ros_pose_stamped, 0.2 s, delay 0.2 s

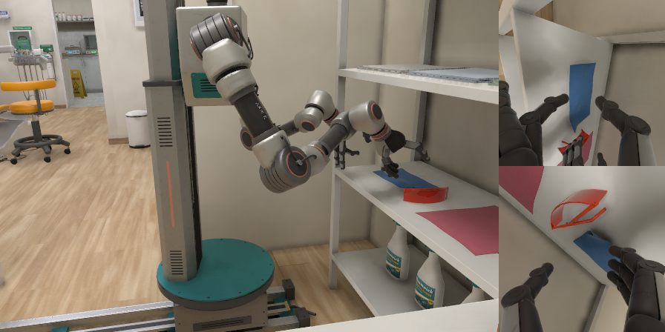R 642 -91 102, 66 23 -71, -72 46 -52, 85, tips 0 -55 145, 23 48 147, 0 48 147, -23 48 147. L 534 91 117, 69 21 -69, 67 15 72, 40, tips 0 30 145, 23 -102 129, 0 -28 146, -23 -102 129. Base. Camera 199 -1324 477, -5 96 -29, 100 4 -3
right_pose: {position: {x: 0.6420, y: -0.0906, z: 0.1015}, orientation: {x: -0.510, y: 0.771, z: -0.093, w: 0.369}}
right_gripper: {position: 0.0853}
right_thumb: {thumb_x: 0.0000, thumb_y: -0.0546, thumb_z: 0.1454}
right_index: {index_x: 0.0230, index_y: 0.0483, index_z: 0.1466}
right_middle: {middle_x: 0.0000, middle_y: 0.0484, middle_z: 0.1466}
right_ring: {ring_x: -0.0230, ring_y: 0.0480, ring_z: 0.1468}
left_pose: {position: {x: 0.5340, y: 0.0909, z: 0.1174}, orientation: {x: 0.565, y: 0.724, z: 0.324, w: 0.225}}
left_gripper: {position: 0.0402}
left_thumb: {thumb_x: 0.0000, thumb_y: 0.0300, thumb_z: 0.1445}
left_index: {index_x: 0.0230, index_y: -0.1025, index_z: 0.1289}
left_middle: {middle_x: 0.0000, middle_y: -0.0279, middle_z: 0.1464}
left_ring: {ring_x: -0.0230, ring_y: -0.1025, ring_z: 0.1288}
base: {forward: 0.0000, left: 0.0000, turn_left: 0.000}

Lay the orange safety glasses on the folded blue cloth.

right_pose: {position: {x: 0.6266, y: -0.1177, z: 0.1011}, orientation: {x: -0.325, y: 0.870, z: -0.052, w: 0.368}}
right_gripper: {position: 0.0785}
right_thumb: {thumb_x: 0.0000, thumb_y: -0.0500, thumb_z: 0.1449}
right_index: {index_x: 0.0230, index_y: 0.0458, index_z: 0.1466}
right_middle: {middle_x: 0.0000, middle_y: 0.0459, middle_z: 0.1467}
right_ring: {ring_x: -0.0230, ring_y: 0.0445, ring_z: 0.1468}
left_pose: {position: {x: 0.4701, y: 0.0785, z: 0.1254}, orientation: {x: 0.566, y: 0.711, z: 0.329, w: 0.256}}
left_gripper: {position: 0.0407}
left_thumb: {thumb_x: 0.0000, thumb_y: 0.0301, thumb_z: 0.1443}
left_index: {index_x: 0.0230, index_y: -0.1026, index_z: 0.1288}
left_middle: {middle_x: 0.0000, middle_y: -0.0284, middle_z: 0.1465}
left_ring: {ring_x: -0.0230, ring_y: -0.1026, ring_z: 0.1288}
base: {forward: 0.0001, left: 0.0000, turn_left: 0.000}
